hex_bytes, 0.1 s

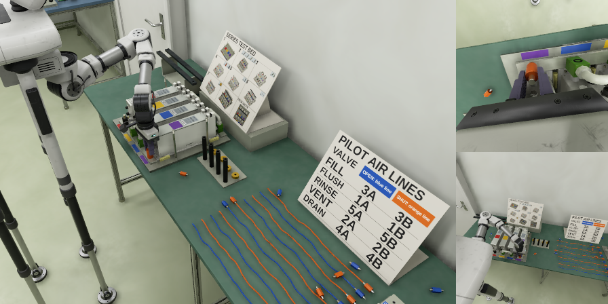R -310 1025 1251, 0 100 0, -61 0 79, 23. Base. Camera 1082, 0 64 77, 100 -1 0

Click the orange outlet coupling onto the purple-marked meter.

800800800800800800A1E800800800
